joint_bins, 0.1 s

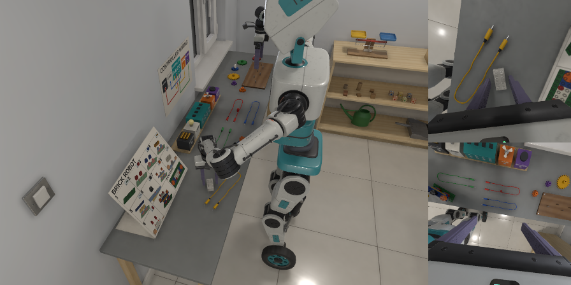R joints 92 97 -64 128 -72 112 -146, 270 -410 1096, 0 0 -100, 0 -100 0, 128. L joints 71 52 -107 109 67 -65 -4, 378 244 765, 0 0 -100, 92 38 0, 51. Torso joints 405. Base. Camera 66 1166 1897, 22 -71 -67, -96 -27 -3

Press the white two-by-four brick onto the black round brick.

128 128 128 128 128 128 128 255 126 127 128 126 127 130 128 102 128 128 128 128
